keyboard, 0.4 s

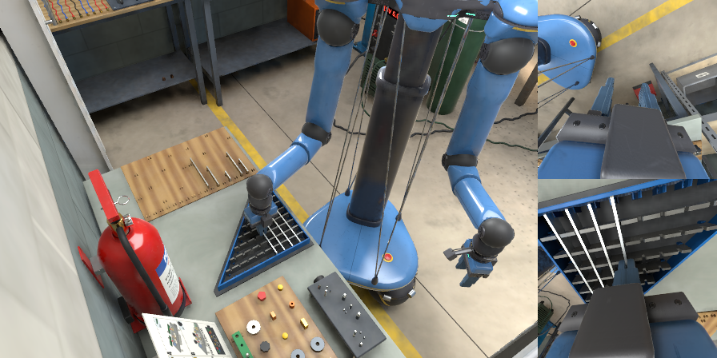R -41 1110 731, 0 100 0, -86 0 -51, 3. L 555 1076 546, 0 100 0, -10 0 -100, 46. Base. Camera 1154, -1 76 65, 100 2 0

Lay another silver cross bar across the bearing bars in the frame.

R> d1 w1 x3
